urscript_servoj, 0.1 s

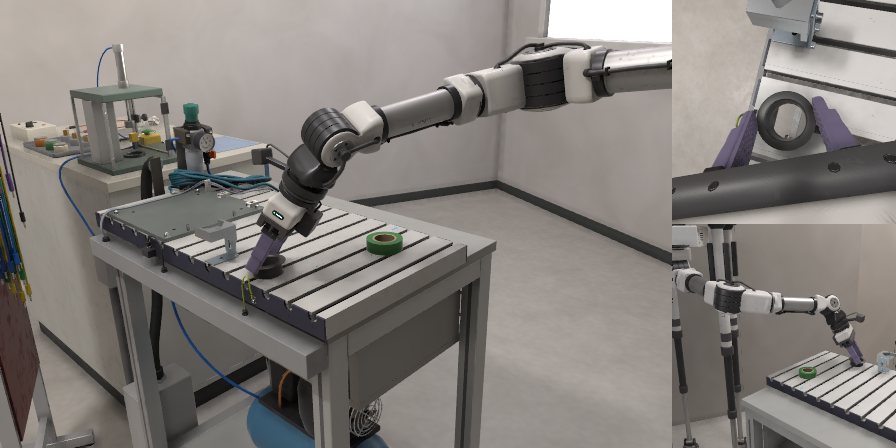R joints -38 83 -97 78 -121 61 55, 411 689 819, 18 49 -85, 94 -33 0, 59. Torso joints 634. Camera -428 572 1172, 94 0 -34, -1 -100 -3
servoj([-0.6576, 1.4408, -1.6897, 1.3659, -2.1205, 1.0727, 0.9520])
rq_move(118)
set_torso([0.634])

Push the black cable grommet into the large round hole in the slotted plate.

servoj([-0.6359, 1.4285, -1.7102, 1.4121, -2.2027, 1.0439, 1.0129])
rq_move(144)
